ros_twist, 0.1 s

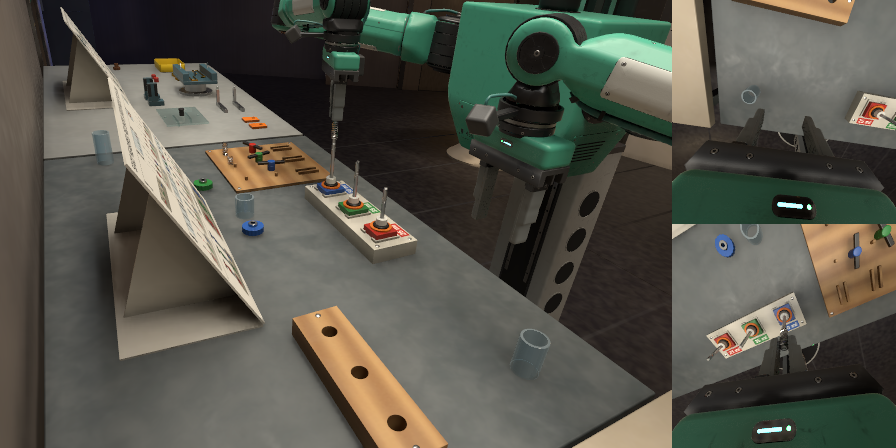R 425 -161 196, 1 0 -100, -26 -97 0, 13. L 434 299 184, 0 0 -100, 0 -100 0, 57. Base. Camera 888 659 453, -45 -76 -48, -88 47 7

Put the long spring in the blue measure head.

right_twist: {linear: {x: -0.007, y: -0.005, z: -0.163}, angular: {x: 0.00, y: 0.00, z: 0.00}}
right_gripper: {position: 0.000}
left_twist: {linear: {x: 0.000, y: 0.000, z: 0.000}, angular: {x: 0.00, y: 0.00, z: 0.00}}
left_gripper: {position: 0.057}
cmd_vel: {linear: {x: 0.000, y: 0.000}, angular: {z: 0.00}}
